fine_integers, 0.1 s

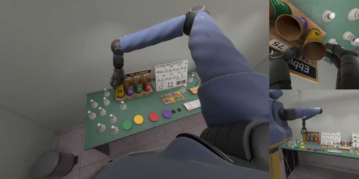R 753 -64 217, 14 10 -98, -55 84 1, 72, tips 0 -48 176, 15 46 178, -15 47 178. Base. Camera 133 -28 815, 63 -20 -75, -30 -95 0
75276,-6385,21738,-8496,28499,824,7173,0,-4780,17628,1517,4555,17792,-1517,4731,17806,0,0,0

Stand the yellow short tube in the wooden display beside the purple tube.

75070,-6500,21401,-8495,28503,830,5711,0,-3849,17475,1517,3696,17692,-1517,3855,17719,1,-2,-4
